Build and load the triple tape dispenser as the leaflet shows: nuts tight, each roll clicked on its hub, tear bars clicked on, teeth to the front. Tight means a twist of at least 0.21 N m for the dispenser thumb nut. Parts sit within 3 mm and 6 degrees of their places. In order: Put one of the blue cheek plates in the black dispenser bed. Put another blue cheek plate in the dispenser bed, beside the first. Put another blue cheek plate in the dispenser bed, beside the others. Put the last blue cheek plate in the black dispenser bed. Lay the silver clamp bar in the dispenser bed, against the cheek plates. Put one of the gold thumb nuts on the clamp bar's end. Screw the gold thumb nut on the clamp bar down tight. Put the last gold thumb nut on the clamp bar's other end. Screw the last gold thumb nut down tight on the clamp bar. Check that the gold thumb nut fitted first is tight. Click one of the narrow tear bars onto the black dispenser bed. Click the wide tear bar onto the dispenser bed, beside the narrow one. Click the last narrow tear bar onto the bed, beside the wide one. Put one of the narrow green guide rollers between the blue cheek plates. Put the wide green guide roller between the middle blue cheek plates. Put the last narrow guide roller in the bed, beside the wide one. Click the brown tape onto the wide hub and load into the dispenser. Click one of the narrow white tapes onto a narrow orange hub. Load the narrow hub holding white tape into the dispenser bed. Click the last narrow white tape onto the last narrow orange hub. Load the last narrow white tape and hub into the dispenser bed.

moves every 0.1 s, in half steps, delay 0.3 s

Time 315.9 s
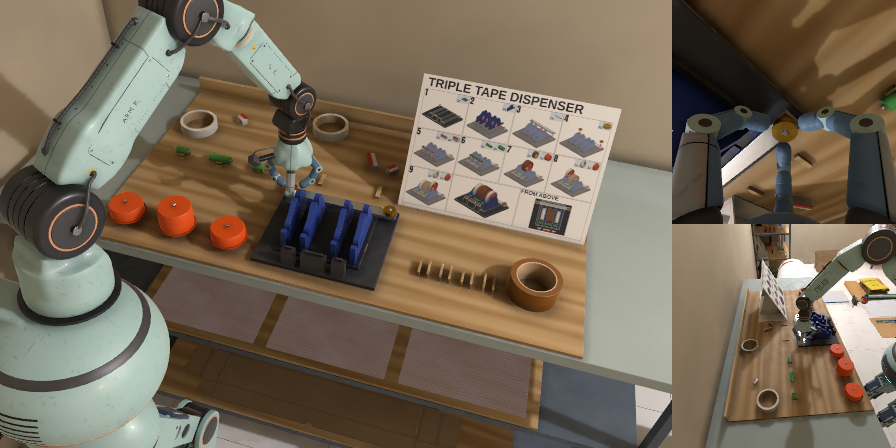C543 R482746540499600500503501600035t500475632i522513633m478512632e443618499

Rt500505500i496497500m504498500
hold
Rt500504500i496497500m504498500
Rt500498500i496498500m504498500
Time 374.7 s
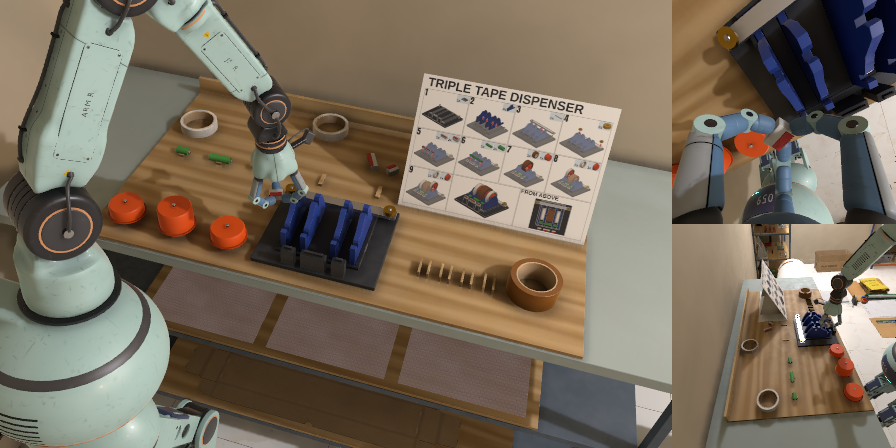C543 R479724505506600508518507402018t500481632i513508632m486508632e428593474

R518526449501532503500
R516534455499528502500
R510540465500524500500
R505536480500516500500
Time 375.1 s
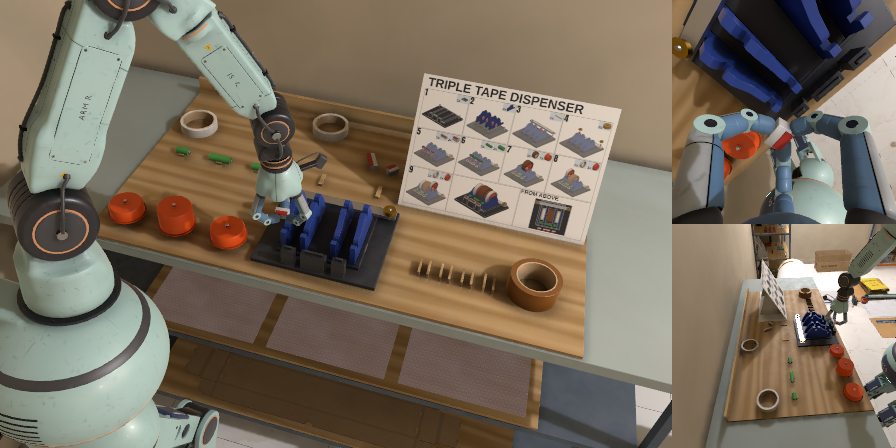C543 R482727492506600507492508401018t500481632i513508632m486508632e430593470

R500528494
R498516499
hold
R500500500
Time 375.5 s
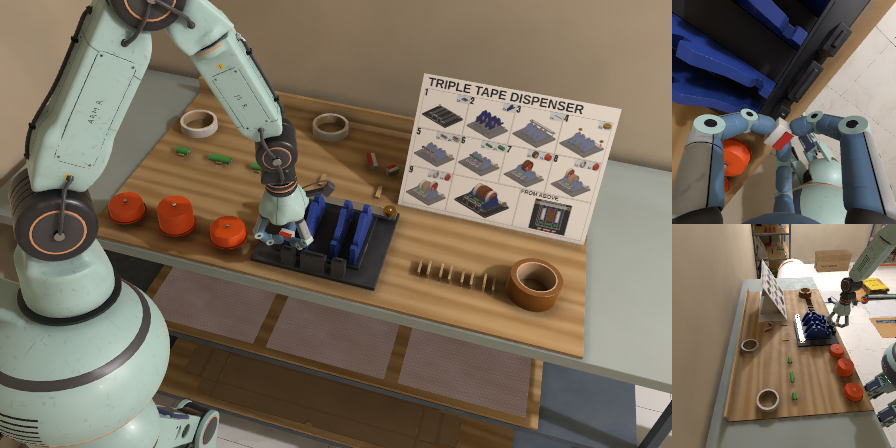C543 R484734486507600507478508403018t500481632i513508632m486508632e437596470

hold
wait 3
R500504500498498499500
R500506500496496501500
R501510503496496501500
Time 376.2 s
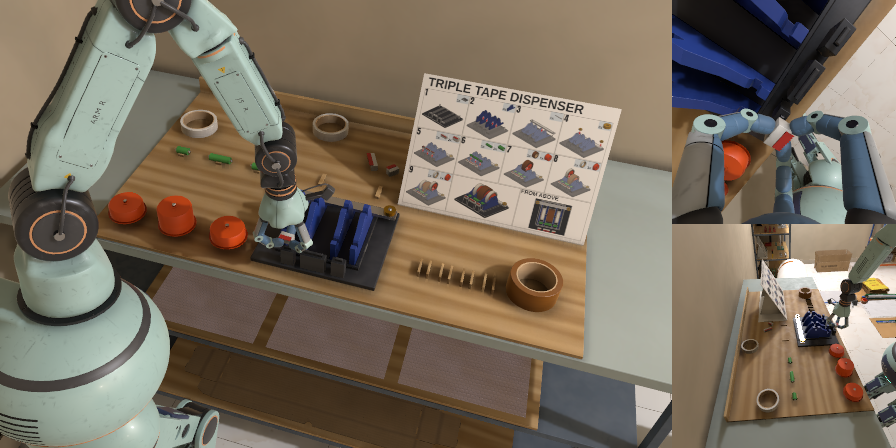C543 R484736486507600506478508403018t500481632i513508632m486508632e438597471

R501512503494494500500
R502512501491494501500
R502510501493496502500
R500510500496496501500
